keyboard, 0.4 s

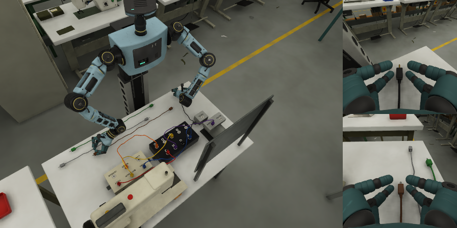R -404 1251 546, -69 50 -53, -61 0 79, 20, tips 19 -19 109, 19 18 108, -19 21 131, -19 -21 131. L 133 1262 1069, -13 49 86, 99 0 15, 24, tips 19 20 109, 19 -20 109, -19 -21 131, -19 21 131. Base. Camera 1306, 5 83 56, 100 -6 0

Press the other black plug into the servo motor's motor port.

L> d1 f10 x1
